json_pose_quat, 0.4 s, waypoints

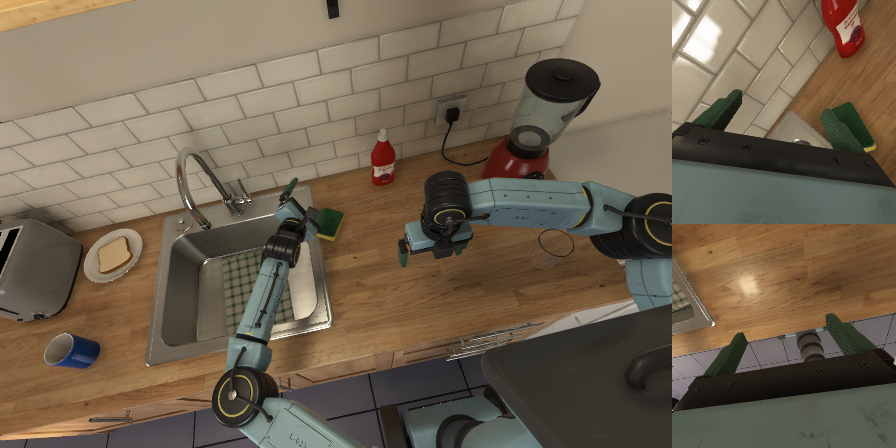R 414 81 1136, 0 0 -100, 0 -100 0, 110. L 686 330 1078, 89 -34 -30, -43 -43 -79, 110. Camera 145 257 1773, 53 1 -85, -18 -98 -13
{"right": {"position": [0.414, 0.081, 1.136], "rotation": [0.000, 1.000, -0.001, 0.000], "gripper": 0.110}, "left": {"position": [0.686, 0.330, 1.078], "rotation": [0.179, -0.629, 0.504, -0.565], "gripper": 0.110}}

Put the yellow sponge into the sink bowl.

{"right": {"position": [0.414, 0.081, 1.137]}, "left": {"position": [0.673, 0.313, 1.014], "rotation": [0.035, -0.794, 0.442, -0.415]}}
